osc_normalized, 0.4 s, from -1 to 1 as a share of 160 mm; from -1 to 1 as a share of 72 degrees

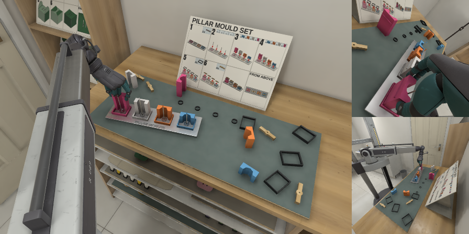R 471 535 104, -2 -1 -100, 49 -87 0, 52, tips 16 12 123, 24 79 123, 6 79 123, -8 28 64, -17 31 56. Base. Camera 158 -107 710, 46 49 -74, 70 -71 -3

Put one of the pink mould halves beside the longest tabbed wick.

[-0.003, 0.001, -0.007, 0.000, 0.000, 0.000, -0.26, 0.000, -0.061, 0.007, 0.000, 0.042, 0.001, 0.001, 0.049, 0.006, 0.001, -0.001, 0.002, 0.000, 0.000, 0.000, 0.000, 0.000, 0.000]
